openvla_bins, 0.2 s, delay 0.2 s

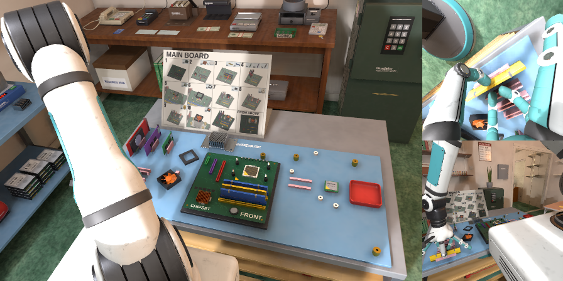R -292 168 1010, 10 77 63, 30 -63 71, 22, tips 0 -19 133, 112 -37 129, 11 16 133, -11 16 133, -112 -36 130. Base. Camera 792, -10 -75 -65

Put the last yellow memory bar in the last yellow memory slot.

128 128 128 128 128 128 15 128 129 126 127 128 129 127 127 126 128 128 127 130 129 129 128 128 128
